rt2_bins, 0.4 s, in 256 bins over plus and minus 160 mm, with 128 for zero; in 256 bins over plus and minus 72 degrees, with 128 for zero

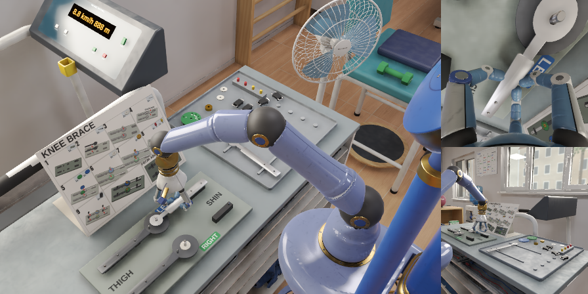R 540 200 32, -12 0 -99, 99 -3 -12, 22, tips 0 -26 133, 10 10 129, -11 11 129. Base. Camera -87 742 1138, 44 -53 -72, -76 -65 1

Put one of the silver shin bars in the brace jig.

0 128 128 124 128 128 128 244 128 128 128 128 128 128 128 128 128 128 128 128
